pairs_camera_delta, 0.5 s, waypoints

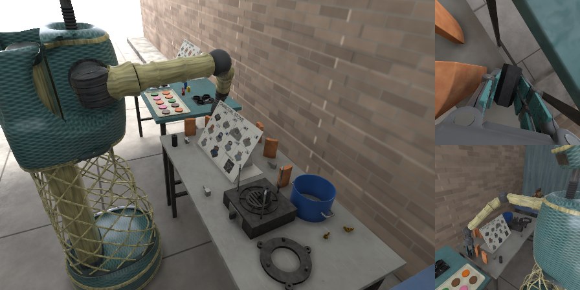R -31 -162 1797, -28 76 59, 42 -46 78, 36. Base. Camera 892, 3 -84 -54

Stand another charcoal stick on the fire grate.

position x=-12 y=-83 z=-95 rotation rx=-2.7 ry=+4.1 rz=-3.5 grip=-12 | base forward=+0 left=+0 turn_left=+0.0
